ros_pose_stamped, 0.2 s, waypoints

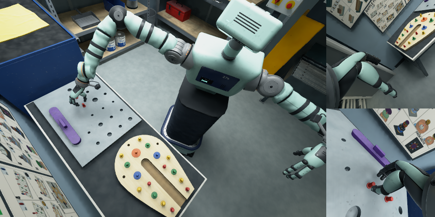R 430 -638 66, 0 0 -100, 89 -46 0, 28, tips 12 19 105, 18 60 105, 3 60 105. L 459 305 323, 0 0 -100, -91 42 0, 81, tips 13 10 103, 18 -89 104, 3 -90 105. Base. Camera 743 -134 794, -54 -8 -84, -34 93 13
right_pose: {position: {x: 0.4298, y: -0.6384, z: 0.0661}, orientation: {x: -0.854, y: -0.521, z: 0.000, w: 0.003}}
right_gripper: {position: 0.0278}
right_thumb: {thumb_x: 0.0124, thumb_y: 0.0194, thumb_z: 0.1048}
right_index: {index_x: 0.0183, index_y: 0.0598, index_z: 0.1050}
right_middle: {middle_x: 0.0032, middle_y: 0.0597, middle_z: 0.1047}
left_pose: {position: {x: 0.4590, y: 0.3049, z: 0.3226}, orientation: {x: 0.538, y: -0.843, z: -0.001, w: 0.001}}
left_gripper: {position: 0.0806}
left_thumb: {thumb_x: 0.0127, thumb_y: 0.0103, thumb_z: 0.1033}
left_index: {index_x: 0.0178, index_y: -0.0890, index_z: 0.1043}
left_middle: {middle_x: 0.0034, middle_y: -0.0895, middle_z: 0.1052}
base: {forward: 0.0000, left: 0.0000, turn_left: 0.000}

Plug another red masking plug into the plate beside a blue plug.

right_pose: {position: {x: 0.4294, y: -0.6375, z: 0.0668}, orientation: {x: -0.854, y: -0.521, z: 0.000, w: 0.003}}
right_gripper: {position: 0.0283}
right_thumb: {thumb_x: 0.0124, thumb_y: 0.0192, thumb_z: 0.1049}
left_pose: {position: {x: 0.4589, y: 0.3051, z: 0.3227}, orientation: {x: 0.538, y: -0.843, z: 0.000, w: 0.001}}
